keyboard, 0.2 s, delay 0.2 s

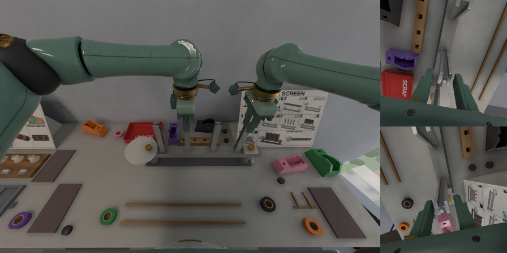R 210 331 315, 0 100 0, -2 0 100, 35. L -13 323 314, -1 100 0, -1 0 -100, 35. Base. Head 0 47. Camera 593, 0 73 68, 100 0 0

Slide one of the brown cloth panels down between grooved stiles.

R> d1 r17 L> a44 r8 s5 q6
